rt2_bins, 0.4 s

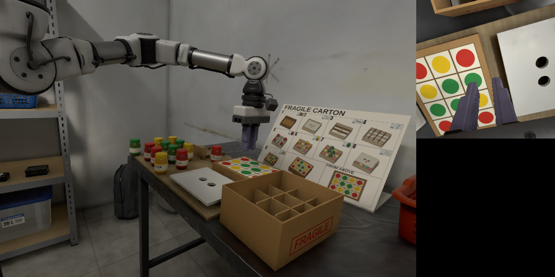R 767 -121 145, 0 0 -100, -100 1 0, 18. Base. Camera 300 -546 302, 58 79 -22, 81 -58 6

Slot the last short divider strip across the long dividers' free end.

0 134 200 128 127 127 130 213 128 128 128
